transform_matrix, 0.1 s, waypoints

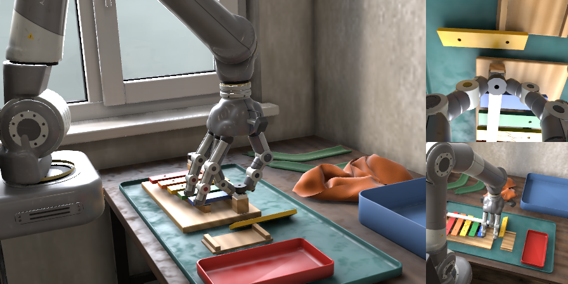R 427 -117 841, 0 0 -100, -100 -5 0, 20, tips 0 -23 175, 30 99 175, 0 20 178, -30 96 176. Camera 22 -1067 1197, 34 91 -25, 93 -36 -5
matrix: 0.047 -0.999 -0.001 0.427 -0.999 -0.047 0.003 -0.117 -0.003 0.001 -1.000 0.841; gripper: 0.020; thumb: 0.000 -0.023 0.175; index: 0.030 0.099 0.175; middle: 0.000 0.020 0.178; ring: -0.030 0.096 0.176

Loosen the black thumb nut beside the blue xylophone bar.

matrix: 0.094 -0.996 -0.002 0.426 -0.996 -0.094 0.004 -0.117 -0.004 0.002 -1.000 0.842; gripper: 0.006; thumb: 0.000 -0.001 0.166; middle: 0.000 -0.014 0.160; ring: -0.030 0.095 0.176
